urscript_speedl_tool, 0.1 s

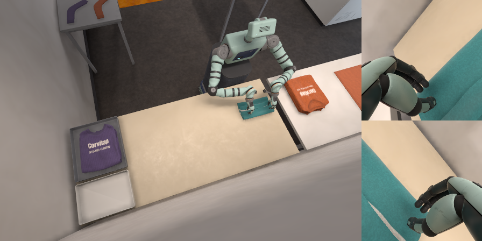R 629 1368 597, 1 100 -4, 33 -4 -94, 18, tips 13 26 104, 17 56 105, 3 57 105. L 821 1368 641, 1 100 -4, -26 4 96, 18, tips 13 -25 104, 17 -56 105, 3 -57 105. Base. Camera 1430, 2 94 34, 100 -3 0

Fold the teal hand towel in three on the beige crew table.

speedl(in_tool([0.017, 0.016, 0.026, 0.12, 0.00, 0.01]), a=5) # right
rq_move(232) # right
set_thumb([0.009, 0.092, -0.028]) # right
set_index([0.000, -0.051, -0.020]) # right
set_middle([0.000, -0.037, -0.020]) # right
speedl(in_tool([0.015, -0.023, 0.020, -0.13, 0.02, -0.01]), a=5) # left
rq_move(233) # left
set_thumb([0.009, -0.090, -0.027]) # left
set_index([0.000, 0.062, -0.018]) # left
set_middle([0.000, 0.049, -0.020]) # left
set_base([0.000, 0.000, 0.00])
